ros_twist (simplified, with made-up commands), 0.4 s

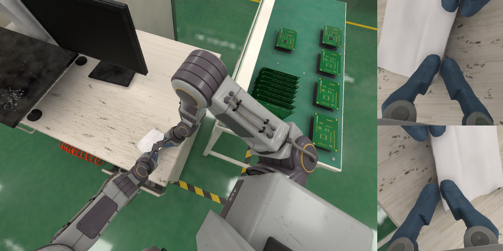R 366 -129 36, 37 42 -83, 93 -14 35, 2. L 380 -56 35, 23 -51 -83, -93 14 -35, 1. Base. Camera 191 -46 682, 20 -30 -93, -83 -56 0

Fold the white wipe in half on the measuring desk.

right_twist: {linear: {x: 0.002, y: -0.001, z: 0.057}, angular: {x: 0.10, y: 0.59, z: -0.01}}
right_gripper: {position: 0.006}
left_twist: {linear: {x: 0.002, y: 0.000, z: 0.058}, angular: {x: 0.09, y: 0.59, z: 0.00}}
left_gripper: {position: 0.005}
cmd_vel: {linear: {x: 0.000, y: 0.000}, angular: {z: 0.000}}
